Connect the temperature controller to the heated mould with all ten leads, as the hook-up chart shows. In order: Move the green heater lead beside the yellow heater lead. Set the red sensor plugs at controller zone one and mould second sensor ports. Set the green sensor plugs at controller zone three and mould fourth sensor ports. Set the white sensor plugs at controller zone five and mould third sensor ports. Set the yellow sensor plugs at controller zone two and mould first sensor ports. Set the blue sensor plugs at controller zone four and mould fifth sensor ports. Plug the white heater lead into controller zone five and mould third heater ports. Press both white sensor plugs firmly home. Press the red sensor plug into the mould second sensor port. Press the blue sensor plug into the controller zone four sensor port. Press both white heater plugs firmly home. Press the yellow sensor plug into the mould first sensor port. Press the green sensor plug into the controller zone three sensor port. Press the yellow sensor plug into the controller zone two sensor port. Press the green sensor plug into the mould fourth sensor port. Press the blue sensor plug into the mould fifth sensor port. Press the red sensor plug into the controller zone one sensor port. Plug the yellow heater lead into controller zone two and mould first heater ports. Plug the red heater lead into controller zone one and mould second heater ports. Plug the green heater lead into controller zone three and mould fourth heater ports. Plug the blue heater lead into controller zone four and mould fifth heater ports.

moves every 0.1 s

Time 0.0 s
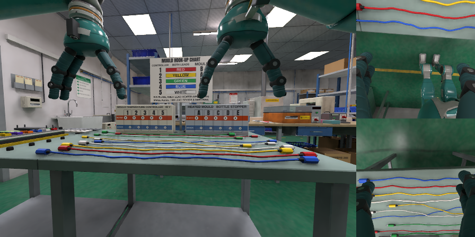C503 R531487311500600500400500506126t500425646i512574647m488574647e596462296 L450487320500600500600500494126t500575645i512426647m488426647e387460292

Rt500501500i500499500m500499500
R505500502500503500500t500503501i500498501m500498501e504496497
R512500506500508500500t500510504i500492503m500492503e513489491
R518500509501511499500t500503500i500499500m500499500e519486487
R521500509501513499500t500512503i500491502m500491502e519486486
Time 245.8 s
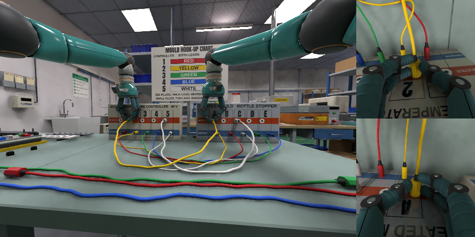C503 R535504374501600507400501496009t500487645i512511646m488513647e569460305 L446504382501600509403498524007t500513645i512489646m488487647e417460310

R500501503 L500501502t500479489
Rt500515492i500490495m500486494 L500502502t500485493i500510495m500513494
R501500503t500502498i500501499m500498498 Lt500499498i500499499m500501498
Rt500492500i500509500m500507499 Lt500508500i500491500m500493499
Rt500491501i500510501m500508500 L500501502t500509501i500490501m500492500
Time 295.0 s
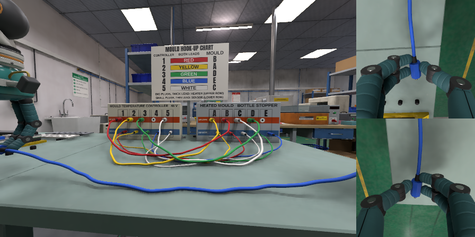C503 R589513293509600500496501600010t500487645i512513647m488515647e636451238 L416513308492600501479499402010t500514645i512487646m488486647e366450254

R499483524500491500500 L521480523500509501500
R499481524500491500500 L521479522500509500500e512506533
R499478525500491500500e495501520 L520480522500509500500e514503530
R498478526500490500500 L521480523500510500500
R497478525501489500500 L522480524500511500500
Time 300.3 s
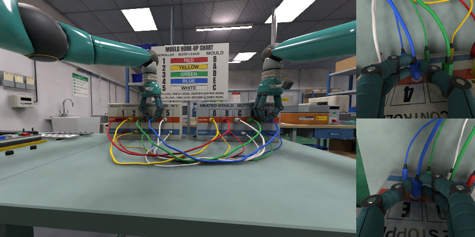C503 R588504368501600508400501494009t500488645i512513646m488515647e604462292 L472504377500600509403498525009t500513645i512487646m488486647e430460313

Rt500520490i500485494m500482493 Lt500481491i500514494m500517493
R500500504t500523487i500482492m500479491 L501500503t500477488i500517492m500520491
R500500505t500524487 L500499505t500476488i500518492m500521491
R501500506 L501499506
R501501507 L501500507t500476487
R501501508 L501500507
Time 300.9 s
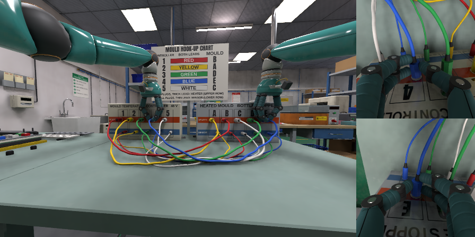C503 R588504368501600508400501493009t500488645i512513646m488515647e602462293 L472504378500600508403498525009t500513645i512487646m488486647e431460313

R502501509 L501500508
R502501509 L501501509
R501500508 L501501508
R501500508501500500500
L501501507
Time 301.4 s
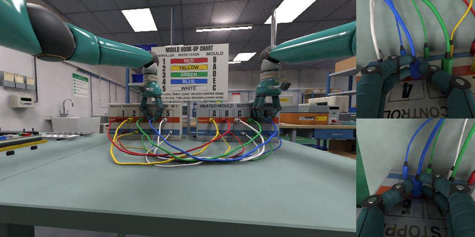C503 R588504370501600507400501493009t500488645i512513646m488515647e601462295 L472504380500600508403498525009t500513645i512487646m488486647e433460313

R501500508
hold
hold
R501500506t500518491i500485494m500482493 L501501506t500482491i500514494m500517493
R500501504t500513494i500490496m500487495 L501501505t500487494i500509496m500513495
Rt500510496i500492497m500489496 L501501504t500490496i500507497m500510496
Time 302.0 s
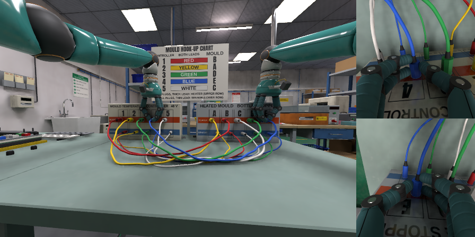C503 R588504369501600508400501493009t500488645i512514647m488515647e601462294 L472504380500600508403498525009t500513645i512487646m488486647e433460313

Rt500507497i500494498m500491497 L501501503t500493497i500505498m500508497
Rt500506498i500495498m500493498 Lt500494498i500504499m500507498
Rt500505499i500496499m500494498 Lt500495499i500503499m500506498
Rt500504499i500497499 Lt500496499i500502499m500505498
Rt500503499m500495498 Lt500496499
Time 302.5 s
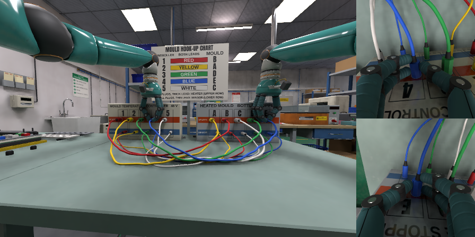C503 R588504369501600508400501493011t500487646i512515647m488516647e601462294 L472504379500600509403498525011t500514646i512486646m488486647e432460313

Lt500497499i500501500m500504499
R501501503i500497499 L500501502
R501501502t500503499m500495499 L500501501
R501501501t500502499 L500501500t500498499
R500501500
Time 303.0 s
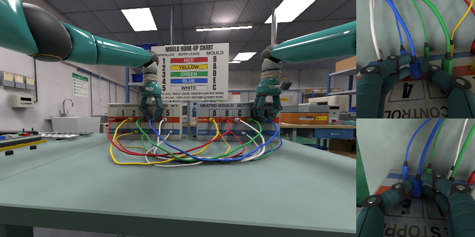C503 R588504369501600508400501493011t500487646i512515647m488516648e602462293 L472504379501600509403498525012t500515646i512486647m488485647e431460313

L500501500
hold
Ri500498499
Lm500503498
Lm500503499
hold
hold
L500501501m500504499
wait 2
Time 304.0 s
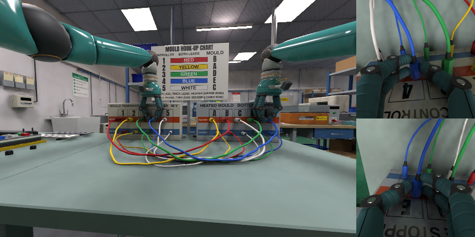C503 R588504369501600508400501493012t500486646i512515647m488516648e602462293 L472504379501600509403498525012t500515645i512486647m488485647e431460313

Rt500502500m500497499 Lt500498499m500503499
Rt500501500i500499500m500499500 Lt500499500i500501500m500501500
Rt500499500i500501500m500501500 Lt500501500i500499500m500499500
Rt500498500i500502500m500502500 Lt500502500i500498500m500498500
Rt500496500i500504500m500503500 Lt500504500i500496500m500496500
Rt500495500i500505500m500504500 Lt500505500i500495500m500495500
Rt500493499i500507499m500505499 Lt500505500i500495500m500495500
Ri500504500m500503499 Lm500497499
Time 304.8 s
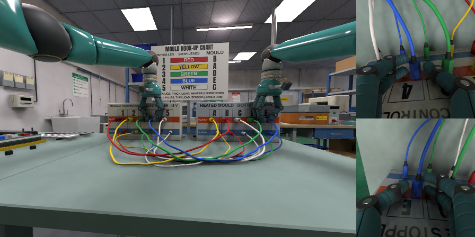C503 R588504369501600508400501493024t500480645i512521647m488521647e602462293 L472504379501600509403498525024t500521646i512480647m488479647e431460313

Rt500497500i500501500m500501499
hold
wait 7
R500495498 L500495498
R500490496t500498500i500502500m500502500 L499490496t500503500i500497500m500498500
R499484491 L499485491
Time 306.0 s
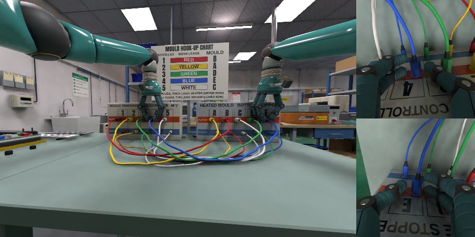C503 R588502368501600508400501493027t500478646i512522647m488522647e603461292 L471502378501600509403498525027t500522646i512479647m488478647e430459312

R499482485t500496500i500503500m500503500 L498483486t500504500i500496500m500497500
R499482481t500490500i500510500m500510500 L498482482t500510500i500490500m500490500
R498484479t500497500i500503500m500503500 L499484479t500503500i500496500m500496500
R498489481t500491500i500510500m500510500e513493488 L499488481499500500500t500510500i500490500m500490500e485492496
R498493484t500497500i500503500m500503500 L499493485t500503500i500497500m500497500
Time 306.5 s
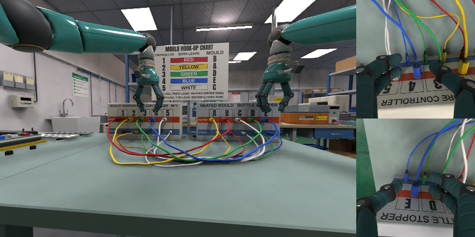C503 R587493359501600509400502493042t500470646i512529647m488529647e610458287 L471494369501600509403498525043t500530646i512470647m488471647e423456310

R498496488t500489500i500511500m500511500 L499496489t500511500i500489500m500489500
R499498491t500483500i500517500m500517500 L500498491t500516500i500483500m500483500
R500499495t500480500i500520500m500520500 L500499495t500519500i500480500m500480500
hold
Li500493499
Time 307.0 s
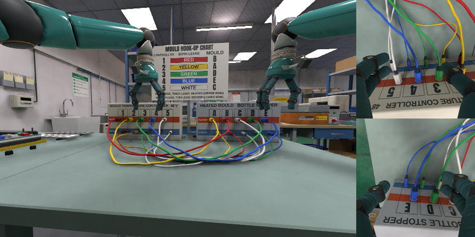C503 R586492355501600509400501493081t500450646i512548647m488548647e613457284 L471492365501600508403498525081t500549646i512451647m488452647e420455309

hold
R499500499t500497500i500503500m500503500 L499500499t500503500i500497500m500497500
R497499494i500503500m500503500 L497498492t500503500i500497500m500497500
R494497488t500497500i500503500m500503500 L494497484t500503500
R490495479t500493500i500507500m500507500 L492495476t500507500i500493500m500493500
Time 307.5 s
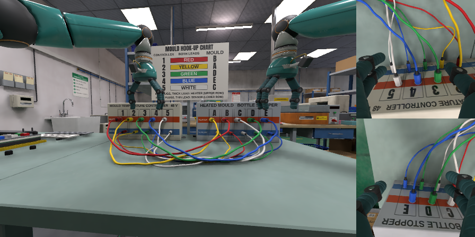C503 R585492352501600508400501493094t500444646i512555647m488555647e614457283 L469492362501600508403498525093t500556646i512445647m488445647e416455308

R487495472t500496500i500504500m500504500 L490493469t500504500i500497500m500497500
R485494467t500490499i500511499m500511499 L489492465t500510500i500490500m500490500e473495487
R483492466t500497499i500503499m500503499e511494486 L489492464t500503500i500497500m500497500e474494486
R483491466t500490500i500510500m500510500e509492487 L489492465t500509500i500490500m500490500e476492485
R484492467t500496500i500501500m500501500e508493488 L490492467t500503500i500498500m500498500e479486484
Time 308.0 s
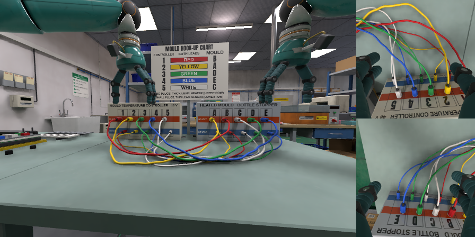C503 R577487335501600509400502493113t500435646i512564647m488564647e620455275 L464487344501600509403498525112t500565646i512436647m488436647e403452301

R485494471t500491500i500509500m500509500e506496491 L490493469t500508500i500491500m500491500e481488484
R487493475 L490493472t500506500e483492486
R489495481 L492496478
R492496488 L496496485
R496499494 L499499492
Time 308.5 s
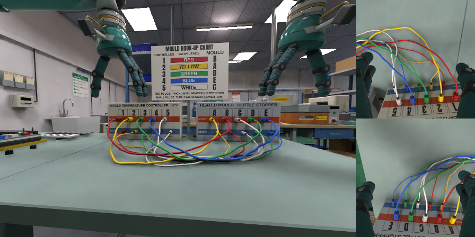C503 R570485323501600509400502493126t500426645i512573647m488573647e622452272 L459484330501600509403499525126t500574646i512427647m488427647e395448295

hold
hold
hold
hold
hold
